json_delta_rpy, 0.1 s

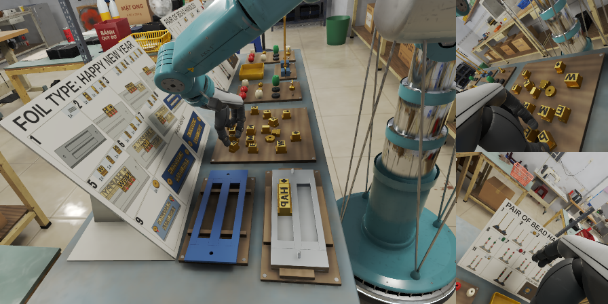R 464 -89 320, 0 0 -100, 100 0 0, 96, tips 15 -12 123, 21 106 124, 4 106 125. L 416 316 37, 0 -1 -100, 29 96 -1, 13, tips 15 -27 124, 15 -66 126, 7 -44 74. Base. Camera 170 822 379, 38 -73 -56, -92 -38 -13

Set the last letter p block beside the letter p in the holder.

{"left": {"position": {"x": 0.0, "y": 0.3, "z": -3.1}}}
